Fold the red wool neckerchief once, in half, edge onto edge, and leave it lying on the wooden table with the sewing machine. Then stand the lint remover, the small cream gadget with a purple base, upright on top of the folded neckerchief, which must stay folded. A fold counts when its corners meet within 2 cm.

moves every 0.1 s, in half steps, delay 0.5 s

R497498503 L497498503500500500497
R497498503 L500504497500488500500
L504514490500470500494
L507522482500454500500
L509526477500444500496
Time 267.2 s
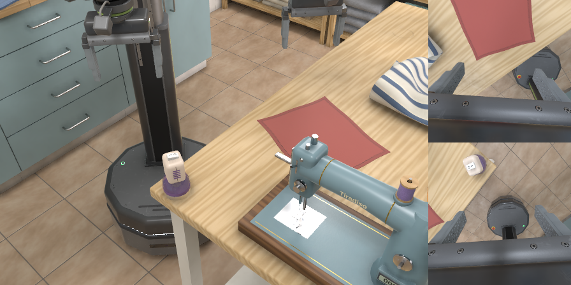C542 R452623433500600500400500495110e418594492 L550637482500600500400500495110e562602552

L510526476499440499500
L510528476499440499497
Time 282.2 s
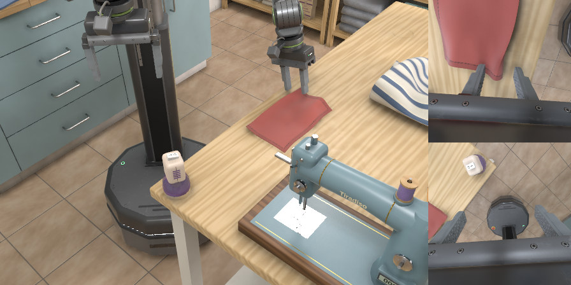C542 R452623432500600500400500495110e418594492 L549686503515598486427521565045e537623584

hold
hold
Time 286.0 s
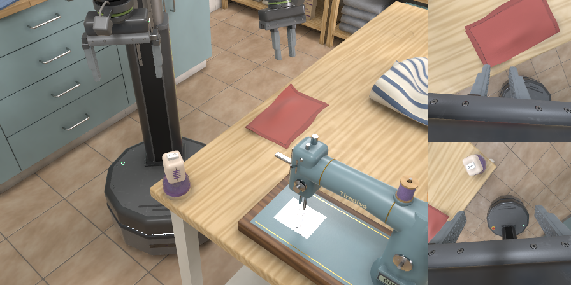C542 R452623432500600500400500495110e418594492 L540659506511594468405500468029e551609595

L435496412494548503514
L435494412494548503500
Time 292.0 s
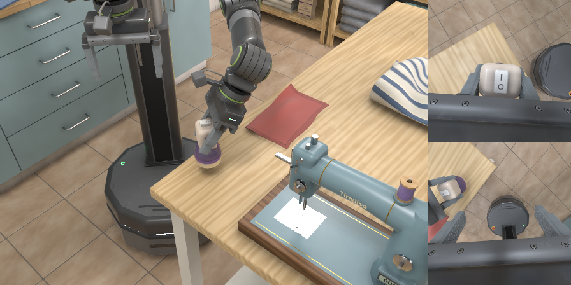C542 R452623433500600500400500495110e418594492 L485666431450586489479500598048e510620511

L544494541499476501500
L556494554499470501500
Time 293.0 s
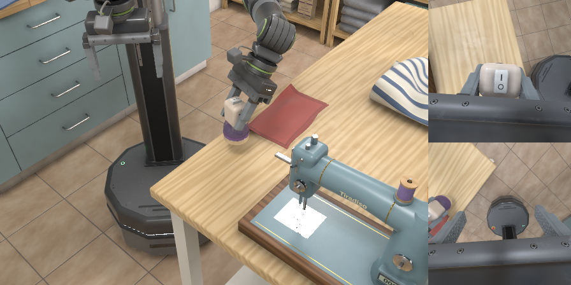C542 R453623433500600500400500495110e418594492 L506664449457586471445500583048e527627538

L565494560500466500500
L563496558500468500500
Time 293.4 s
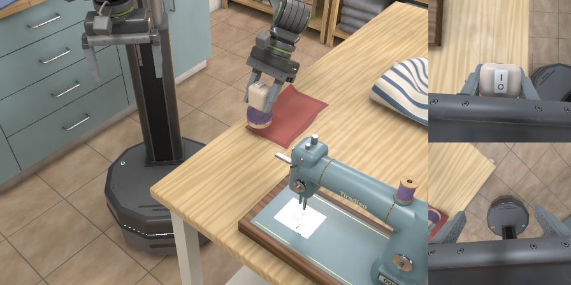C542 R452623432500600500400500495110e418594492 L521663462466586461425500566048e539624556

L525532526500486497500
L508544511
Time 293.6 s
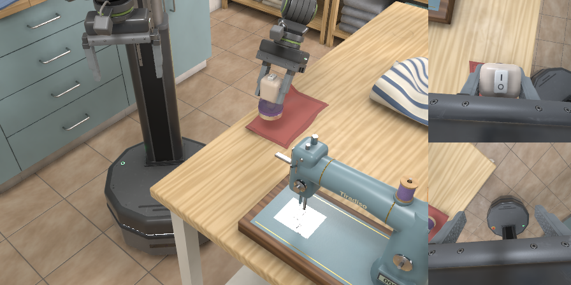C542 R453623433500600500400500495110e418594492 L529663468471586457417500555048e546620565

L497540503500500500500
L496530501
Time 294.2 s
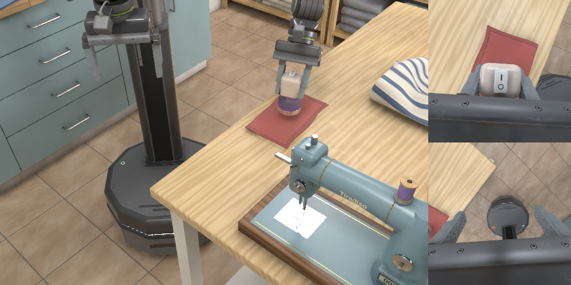C542 R452623432500600500400500495110e417594492 L539672477479586453408500540048e547618576

hold
hold
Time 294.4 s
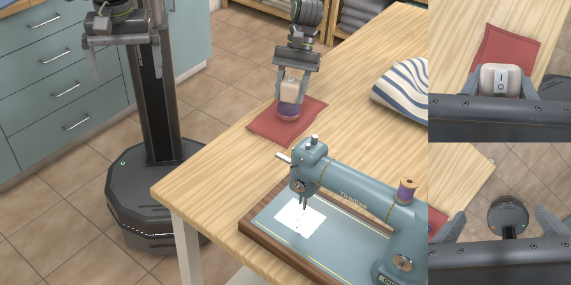C542 R452623432500600500400500495110e418594492 L539675477480586453408500540048e546619576

L497498500500500500532
hold
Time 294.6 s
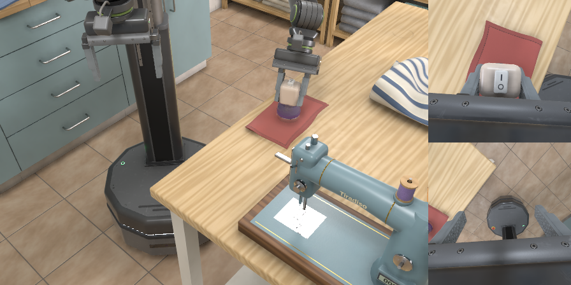C542 R452623433500600500400500495110e418594492 L539676477480586452408500540048e545619576

hold
hold
hold
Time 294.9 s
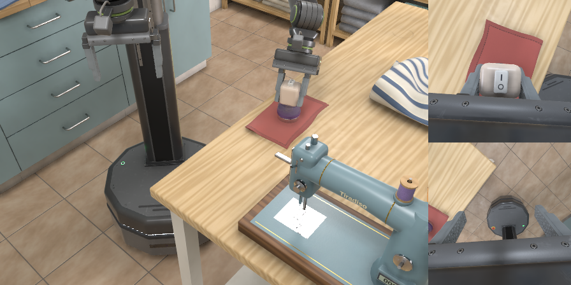C542 R452623433500600500400500495110e418594492 L539676477480586453408500540048e545619576

hold
L500488508
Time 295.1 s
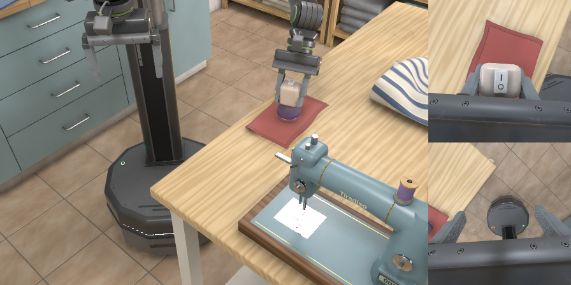C542 R452623432500600500400500495110e418594492 L539676477479586453408500540048e545620576

L504472516
L507456524
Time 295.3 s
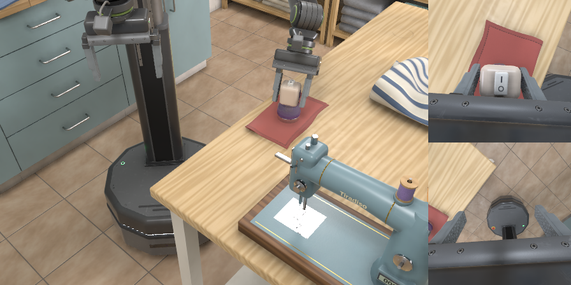C542 R452623433500600500400500495110e418594492 L539676477479586453408500540075e545620576

L510446530
L510434530
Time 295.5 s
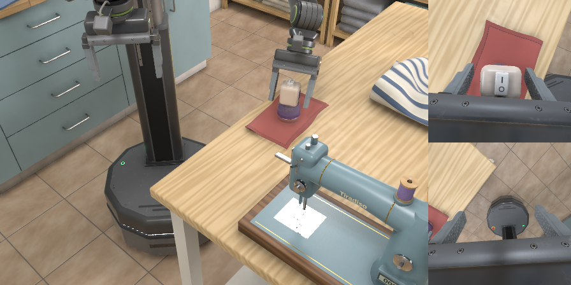C542 R452623432500600500400500495110e418594492 L539676477479586453408500540080e545620576

L510422530
L510416530
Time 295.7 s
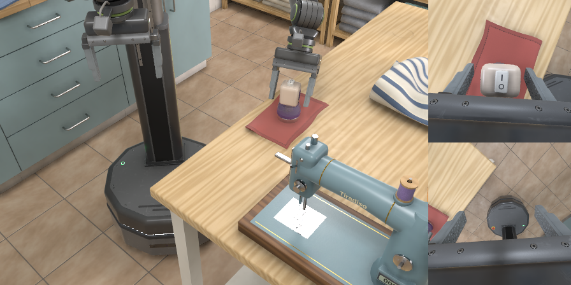C542 R452623432500600500400500495110e418594492 L540673478480586453408500540080e547617578

L510414527
L506428523
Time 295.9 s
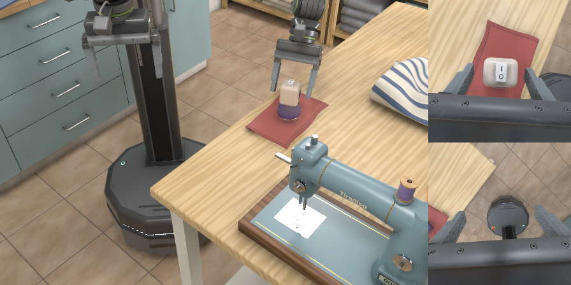C542 R452623432500600500400500495110e418594492 L541668481480586453408500540080e552612581

L503448517
L500470511
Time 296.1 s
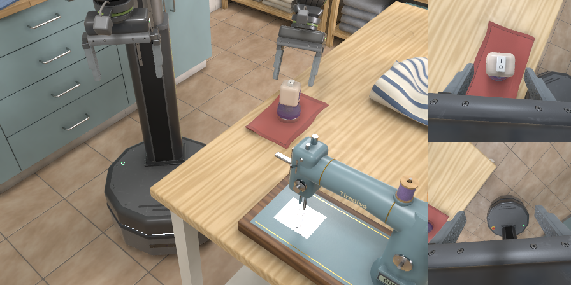C542 R452623433500600500400500495110e418594492 L543659485480586453408500540080e559603584

L497486506
hold
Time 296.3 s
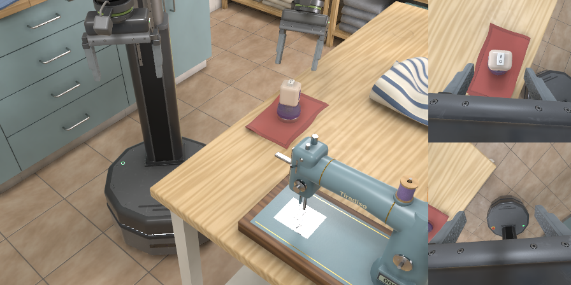C542 R452623433500600500400500495110e418594492 L544650488480586453408500540080e567590585

L499498501
hold
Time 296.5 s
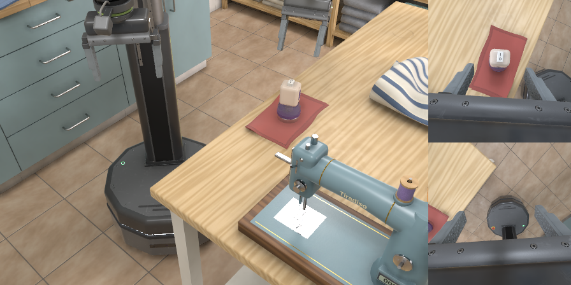C542 R452623433500600500400500495110e417594492 L545644489480586453408500540080e572580585

hold
hold
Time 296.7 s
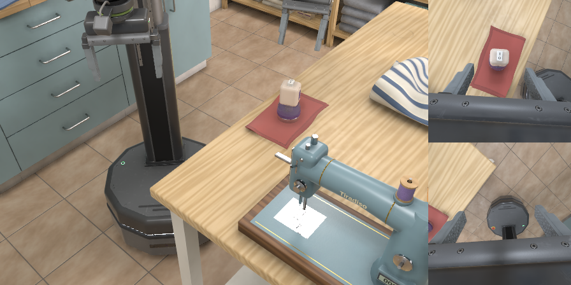C542 R452623432500600500400500495110e417594492 L545642490479586453408500540080e573577585

L500496503
hold
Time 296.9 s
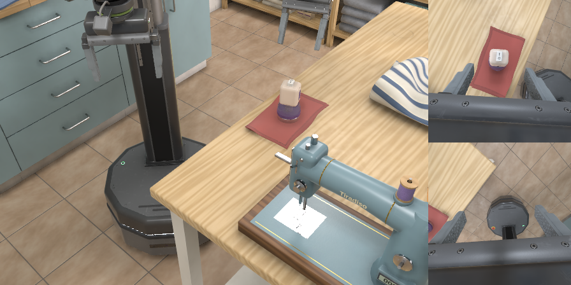C542 R452623432500600500400500495110e417594492 L545642490479586453408500540080e573577585

L499498504
hold
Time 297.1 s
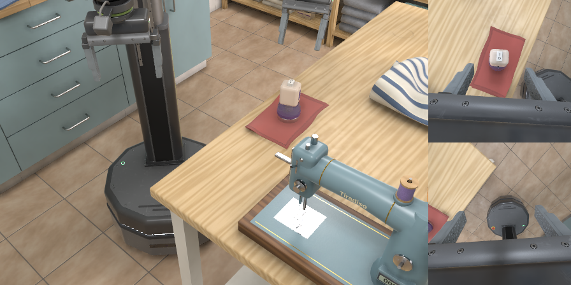C542 R452623432500600500400500495110e417594492 L545642490479586453408500540080e573577585

hold
hold
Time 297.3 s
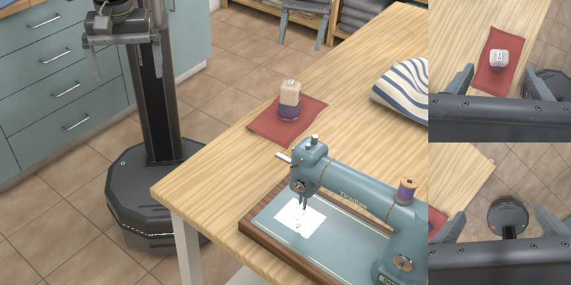C542 R452623432500600500400500495110e417594492 L545642490479586453408500540080e573577585

hold
hold
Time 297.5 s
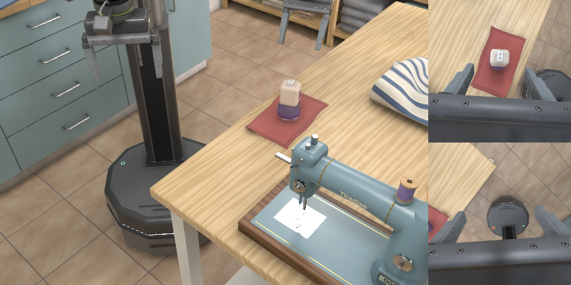C542 R452623432500600500400500495110e417594492 L545642490479586453408500540080e573576585

hold
hold
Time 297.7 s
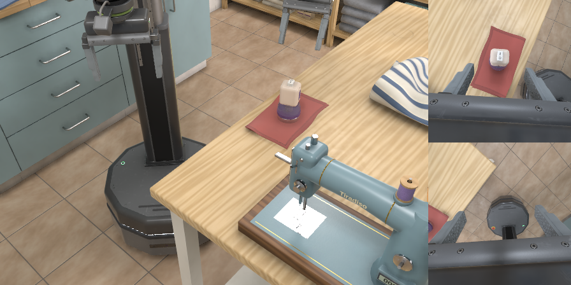C542 R452623433500600500400500495110e417594492 L545642490479586453408500540080e573576585

hold
hold
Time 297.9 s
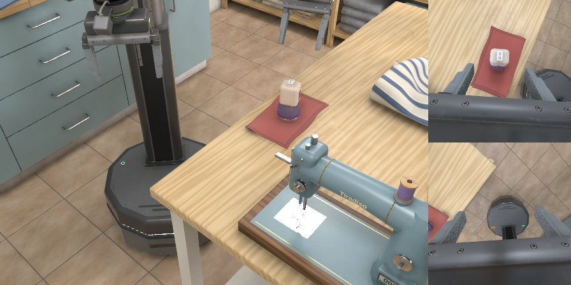C542 R452623433500600500400500495110e417594492 L545642490479586453408500540080e573576585

hold
hold
